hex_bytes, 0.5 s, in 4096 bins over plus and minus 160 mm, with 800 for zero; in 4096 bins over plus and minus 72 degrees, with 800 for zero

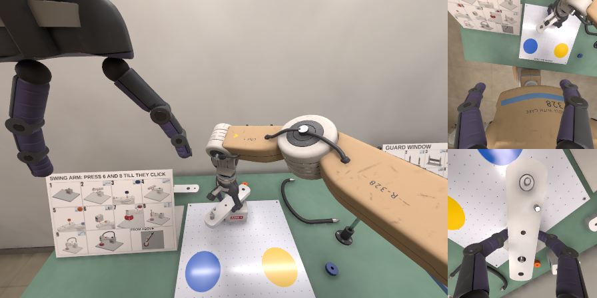R 14 536 394, 3 100 4, -73 0 69, 43, tips 0 -29 146, 0 31 146. L -121 117 150, 0 100 0, 98 0 22, 126, tips 0 75 146, 0 -74 147. Base. Camera 662, 0 58 81, 100 0 0

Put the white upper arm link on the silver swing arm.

8047FD876800800800C58800800800800800800800800800800800800000800800800800800800800800800
